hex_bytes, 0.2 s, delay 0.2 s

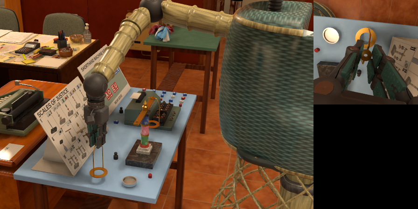R -206 816 1403, 0 100 0, -91 0 42, 18. Base. Camera 997, 1 42 91, 100 -3 0

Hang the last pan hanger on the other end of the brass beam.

7CD76475A8037E79B1EA5800800800
